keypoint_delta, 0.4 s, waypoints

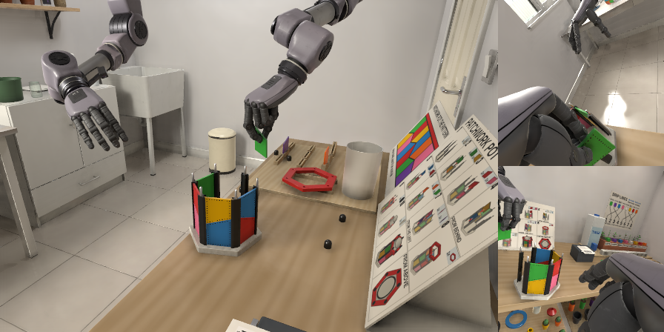R -303 243 723, 46 89 -1, 44 -24 -87, 96, tips 15 -12 123, 26 105 124, 5 106 125, -16 106 122, -40 102 103. L 32 223 702, 0 100 -1, 93 1 38, 0, tips 15 -40 124, 21 -54 125, 5 -54 125, -12 -43 56, -28 -40 51. Base. Camera 426, 1 39 92, 100 -2 0

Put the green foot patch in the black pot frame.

R500500501500500500500501500t500500500i500500500m500500500r500500500 L500500501500500500500500500t502484494i499509496m500507496r500500500l500500500 B570509501
